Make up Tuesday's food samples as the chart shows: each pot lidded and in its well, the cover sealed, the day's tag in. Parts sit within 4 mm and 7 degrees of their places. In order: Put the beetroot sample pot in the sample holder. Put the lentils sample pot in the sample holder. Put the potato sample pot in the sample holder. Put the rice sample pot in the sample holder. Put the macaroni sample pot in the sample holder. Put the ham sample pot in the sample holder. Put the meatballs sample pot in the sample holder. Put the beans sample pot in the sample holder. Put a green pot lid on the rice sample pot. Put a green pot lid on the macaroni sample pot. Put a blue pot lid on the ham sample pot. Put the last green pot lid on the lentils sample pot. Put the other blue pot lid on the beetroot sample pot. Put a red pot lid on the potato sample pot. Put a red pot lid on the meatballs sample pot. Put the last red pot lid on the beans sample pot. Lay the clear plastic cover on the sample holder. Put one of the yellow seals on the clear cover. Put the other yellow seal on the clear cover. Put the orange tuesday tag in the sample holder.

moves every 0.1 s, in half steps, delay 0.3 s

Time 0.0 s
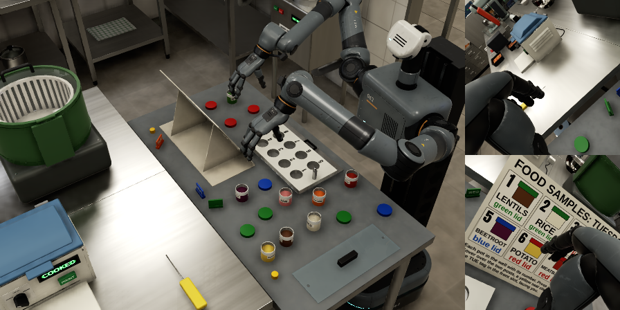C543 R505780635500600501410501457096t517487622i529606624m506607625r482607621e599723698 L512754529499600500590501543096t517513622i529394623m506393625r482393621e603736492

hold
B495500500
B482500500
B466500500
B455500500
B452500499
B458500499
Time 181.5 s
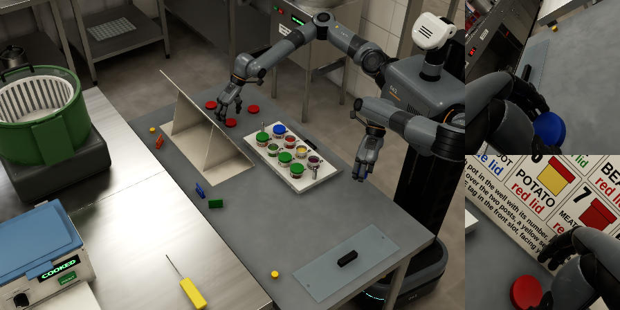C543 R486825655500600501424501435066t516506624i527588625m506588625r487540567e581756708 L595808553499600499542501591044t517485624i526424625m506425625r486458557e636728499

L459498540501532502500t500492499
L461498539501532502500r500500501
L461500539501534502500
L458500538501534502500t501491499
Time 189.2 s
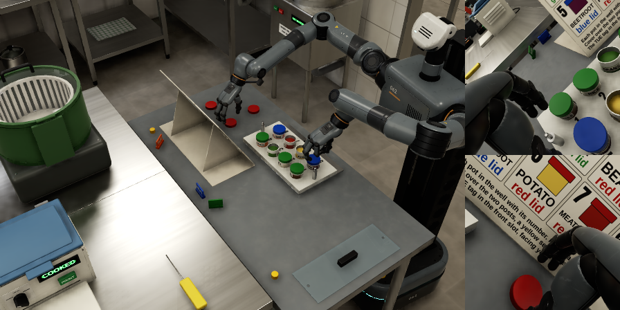C543 R486826655500600501424501435066t516506624i527588625m506588625r487540567e581756708 L563805572500600501591500541056t517490624i527417625m506417625r487460566e626731505

L511500439498466499500t499504500i500499500m500500501r500500501
L511500439499466498500
L511500439500466500500
L509500440498466501500m500499500e520496491
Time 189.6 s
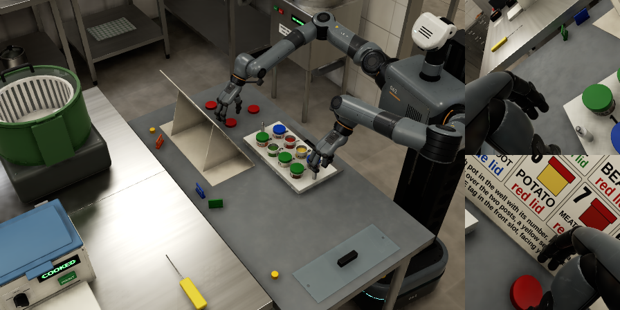C543 R486825655500600501424501435066t516506624i527588625m506588625r487540567e581756708 L565805559499600501578500563046t517484623i526421624m506421624r487460566e631731500

L507500440498466501500e518496491
L507498438500466500500e518500489
L509500440499466498500
L511500437499464498500
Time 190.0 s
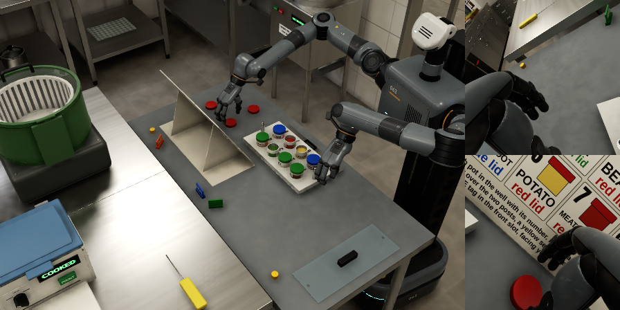C543 R486825655500600501424501435066t516506624i527588625m506588625r487540567e581756708 L567806545499600501560500580049t516486623i527420625m506421625r487460566e636731497

L511500439498466501500
L511500439498466501500
L511500439500466500500
L511500437500466500500
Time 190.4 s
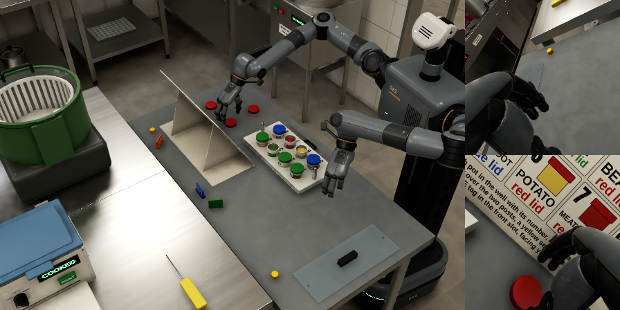C543 R486825655500600501424501435066t516506624i527588625m506588625r487540567e581756708 L569805532499600500537500593050t516487623i527420625m506420625r487460566e640731495

L511500439500466500500
L511498439498466499500
L509500440498466499500
L509500440500466500500
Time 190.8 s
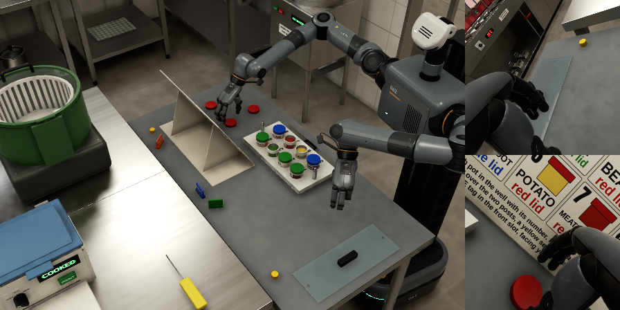C543 R486825655500600501424501435066t516506624i527588625m506588625r487540567e581756708 L571805519499600500513500599050t516487623i527420625m506420625r487460566e644733492

L509500440500466500500
L509500440500466500500
L509500440498466501500
L510500442498466501500
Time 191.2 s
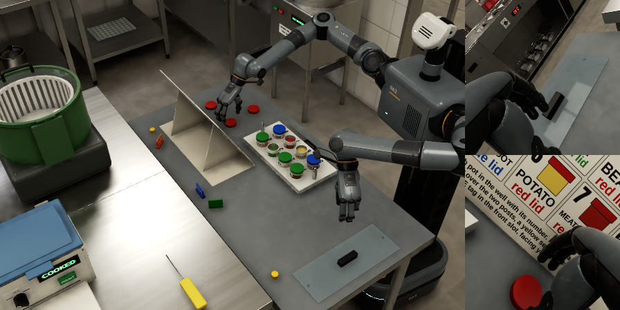C543 R486826655500600501424501435066t516506624i527588625m506588625r487540567e581756708 L574805506499600499487500599050t516487623i527420625m506420625r487460566e647735490

R500504500 L508500444500466500500e500502500
R500508500 L507504447500468500500
R502512499 L505516455498476501500
R500514500 L504530466498484499500
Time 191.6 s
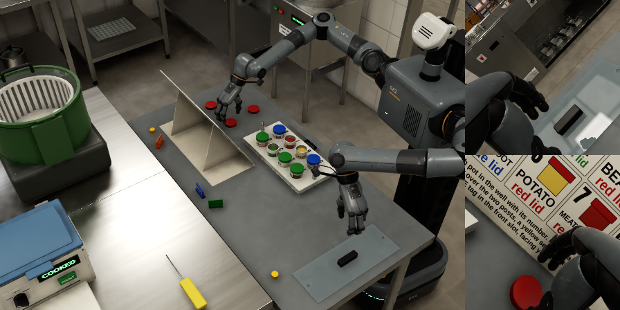C543 R486825655500600501424501435066t516506624i527588625m506588625r487540567e581756708 L576805492499600499462501592050t516487623i527420625m506420625r487460566e648736488

R500516500 L501536481500492500500
R500516500 L500536494
R501516502 L502528501
R501516502 L501520502
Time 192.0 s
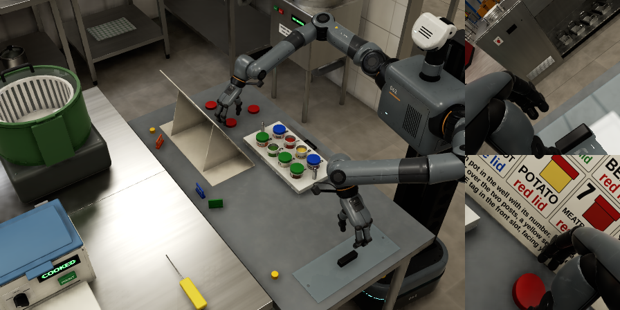C543 R486828655500600501424501435066t516506624i527588625m506588625r487540567e581757708 L577809483500600498445501584050t516487623i527420625m506420625r487460566e647738488

R500512500 L500514500
R499508498 L500510500
L500506500
hold
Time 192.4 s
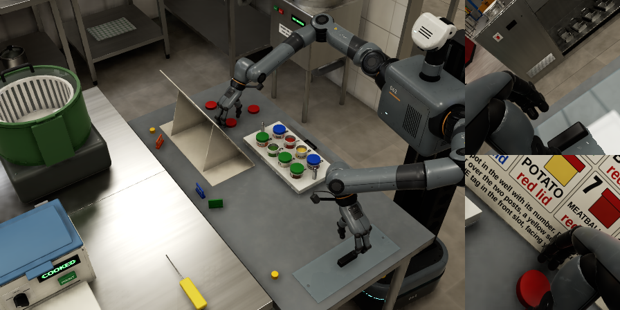C543 R486831655500600501424501435066t516506624i527588625m506588625r487540567e580759708 L577815482499600499444501583050t516487623i527420625m506420625r487460566e646741488

hold
hold
R502500501t500504500i500496500m500496500
R502502501t501508500i500497500r500500499
R502504501t500502500i500499500m500498500r500500501
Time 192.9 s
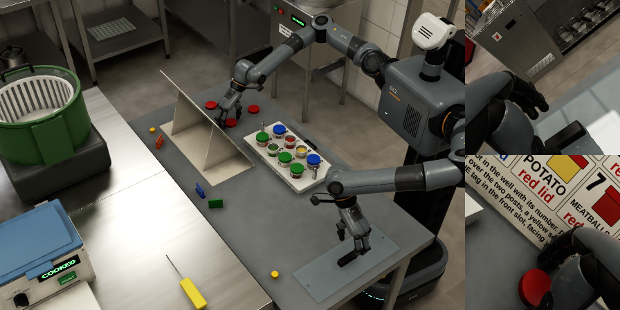C543 R486832655500600501424501435066t516506624i527588625m506588625r487540567e580759708 L577816482499600499444501583050t516487623i527420625m506420625r487460566e646741488

R501506502t500504500i500498500m500498500r500499500
Rt500499500r500500501
R500504500
R500504500
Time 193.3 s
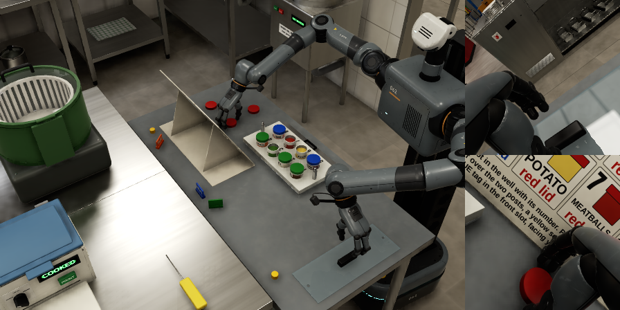C543 R486833655500600501424501435058t517510624i527585625m506585625r487540567e580759708 L577816482499600499444501583050t516487623i527420625m506420625r487460566e646741488

hold
R500500500
hold
hold
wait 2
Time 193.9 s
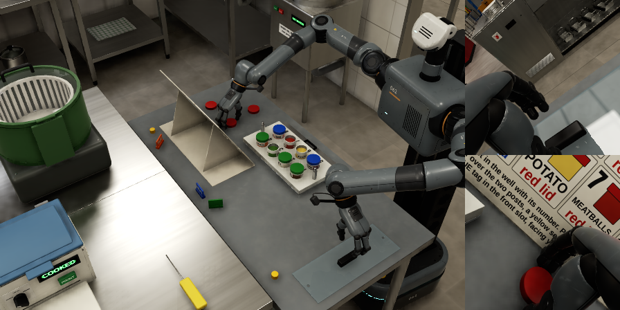C543 R486833655500600501424501435057t517510624i527583625m506583625r487540567e580759708 L577816482499600499444501583050t516487623i527420625m506420625r487460566e646741488

hold
Rt500503500i500497500m500497500
Rt500505500i500495500m500495500
Rm500495500
Rt500504500i500495500m500495500
Rt500504500i500496500m500495500
Rt500504500
Rt500507499i500497499m500497499r500500499
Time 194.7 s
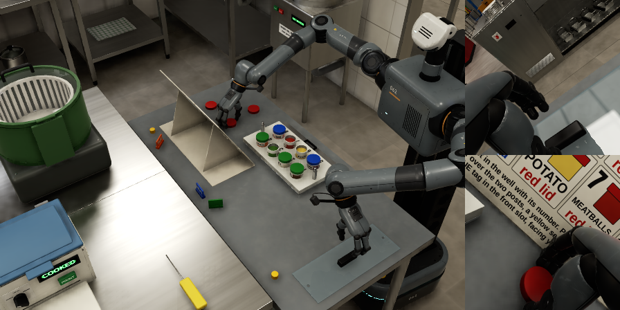C543 R486833655500600501424501435048t517514624i526579625m506579625r487540567e580759708 L577816482499600499444501583050t516487623i527420625m506420625r487460566e646741488

Rt501518497i499492499m500493498r500500497
Rt502527494i499488498m500489497
Rt502523495i499489498m500490497r500500497
Rt502521496i499488498m500489497r500500497
Rt502517497i499489499m500490498r500500497
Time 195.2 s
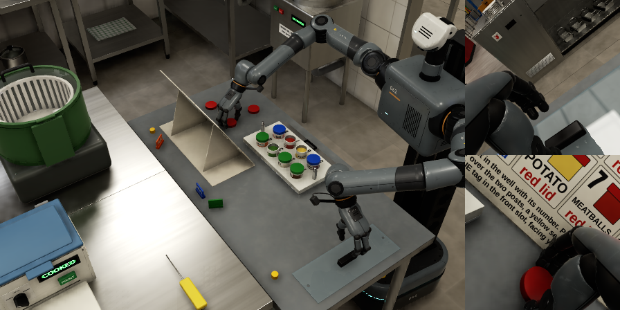C543 R486833655500600501424501435044t517516624i526577625m506577624r487540566e580759708 L577816482499600499444501583050t516487623i527420625m506420625r487460566e646741488

Rt501515498i499491499m500491498r500500497
Rt501513498i499492499m500492499r500500497
Rt501512499i499493499m500493499
R500496500t501510499i500494499m500495499r500501497
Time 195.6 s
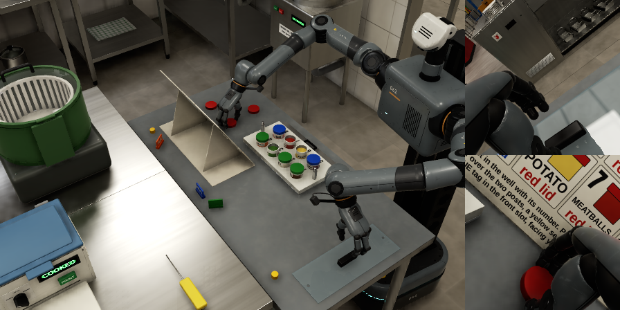C543 R486833655500600501424501435043t517517623i526576625m506577624r487540562e580759708 L577816482499600499444501583050t516487623i527420625m506420625r487460566e646741488

R500478500t501509499i500495499
R500456500t501509499m500496499r500501498
R498436501r500501499
R500424500r500501499
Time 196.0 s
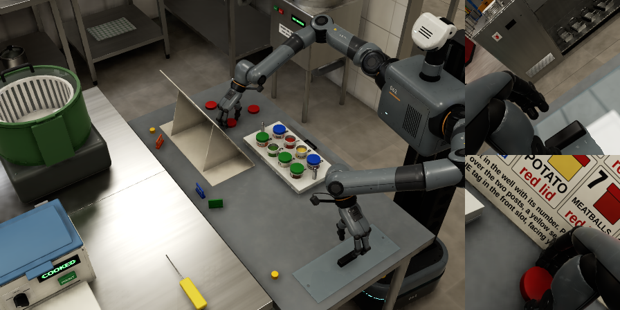C543 R486833655500600501424501435044t517516624i526576625m506576625r487541559e580759708 L577816482499600499444501583050t516487623i527420625m506420625r487460566e646741488

R501418498m500495499r500501499
R509420496
R527436478500494500500
R548454461500488500500
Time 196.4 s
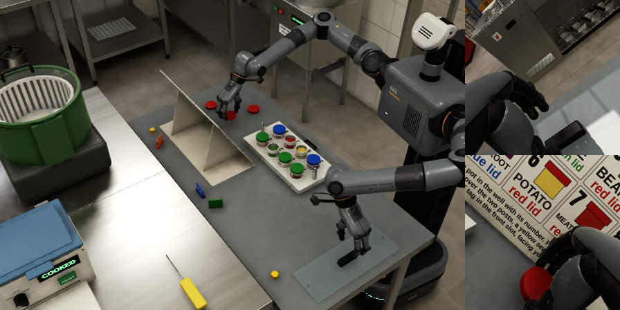C543 R485821655500600501424500435044t517516624i526576625m506576625r487542557e582755709 L577816482499600499444501583050t516487623i527420625m506420625r487460566e646741488

R561480449499486498500
R564498444499486498500
R566504444500484500500
R567502446500484500500
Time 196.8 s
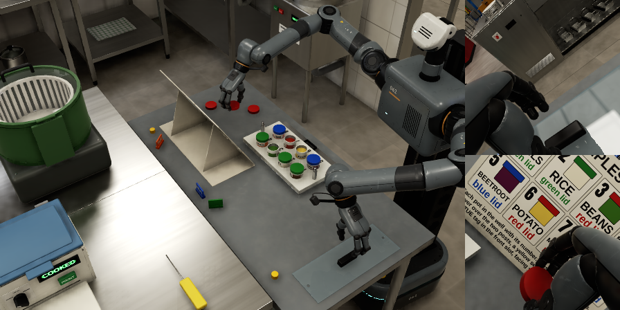C543 R491807651500600501427500432044t517516624i526576625m506576625r486543556e586749710 L577816482499600499444501583050t516487623i527420625m506420625r487460566e646741488

R567498448499486498500
R568496445499486498500
R567496446500484500500
R567498446500484500500
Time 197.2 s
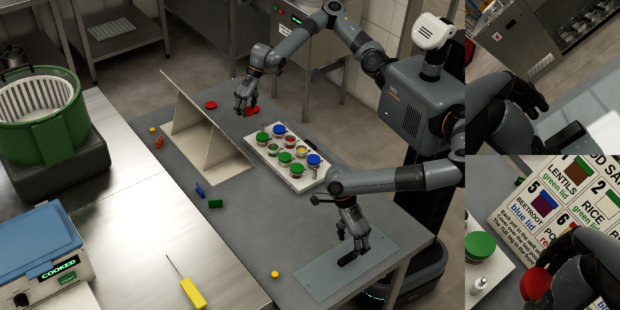C543 R505807639500600501435500424044t517516624i526576625m506576625r486543556e590745711 L577816482499600499444501583050t516487623i527420625m506420625r487460566e646741488

R567500446499486498500
R568502445499486498500
R566500444498484501500
R564498444498484501500
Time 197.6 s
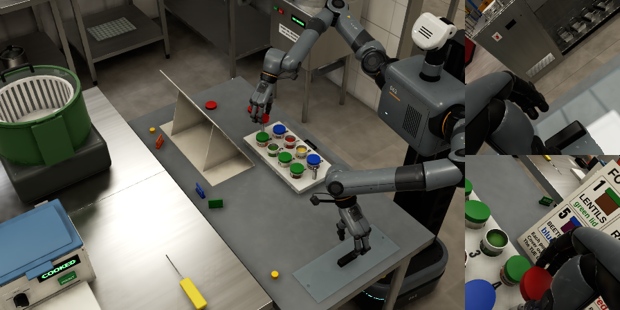C543 R519806627500600501444501417044t517516624i526576625m506576625r486543556e592743712 L577816482499600499444501583050t516487623i527420625m506420625r487460566e646741488

R564500444499486498500
R561502447499486498500
R545502459500490500500
R530502474500492500500
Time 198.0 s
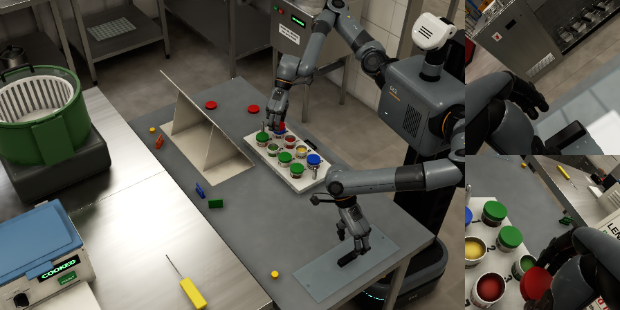C543 R533806615499600501453500412044t517516624i526576625m506576625r486543556e591743711 L577816482499600499444501583050t516487623i527420625m506420625r487460566e646741488

R526502479500492500500e483528498
R526502479500492500500e477564500
R530504474499492498500e463632493
R520500482e467692484
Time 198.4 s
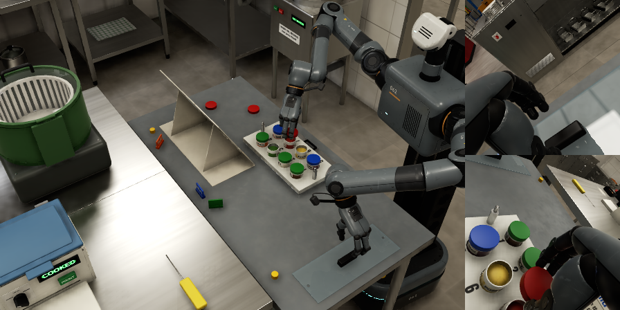C543 R544807606500600501460501408044t517516624i526576625m506576625r486543556e587747710 L577816482499600499444501583050t516487623i527420625m506420625r487460566e646741488

R508500492498498501500e483716457
R507506496e497710426
R510506491e510678402
R513510488e519650390
